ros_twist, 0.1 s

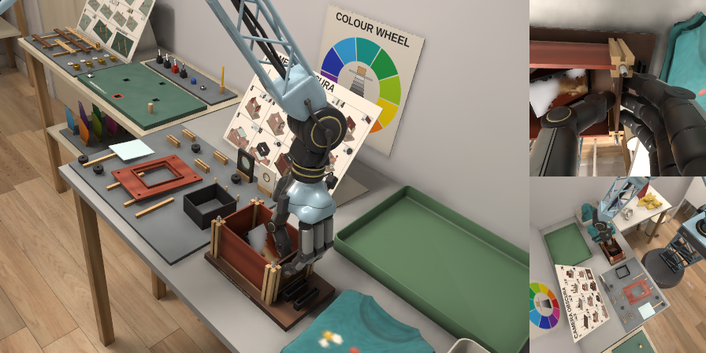R 613 -380 101, -14 -10 -99, -2 -99 11, 3, tips 0 -15 176, 30 11 178, 0 11 177, -30 11 178. Camera 55 -749 768, 62 52 -59, 69 -72 10

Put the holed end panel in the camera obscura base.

twist: {linear: {x: 0.012, y: 0.017, z: 0.124}, angular: {x: 0.00, y: 0.00, z: 0.09}}
gripper: {position: 0.017}
thumb: {thumb_x: 0.000, thumb_y: -0.043, thumb_z: -0.003}
index: {index_x: 0.000, index_y: 0.065, index_z: -0.003}
middle: {middle_x: 0.000, middle_y: 0.044, middle_z: -0.002}
ring: {ring_x: 0.000, ring_y: 0.044, ring_z: -0.003}
